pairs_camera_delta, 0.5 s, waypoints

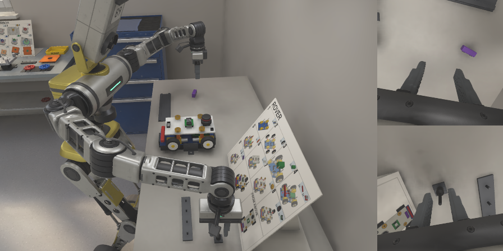R 86 305 784, 3 80 59, -100 1 4, 29. L 41 -248 1302, 3 80 60, -3 -60 80, 52. Base. Camera 753, -3 -81 -59

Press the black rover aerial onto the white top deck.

R: position x=+1 y=+16 z=+12 rotation rx=-0.1 ry=+0.1 rz=-0.1 | L: position x=+0 y=+0 z=+0 | base forward=+0 left=+0 turn_left=+0.0
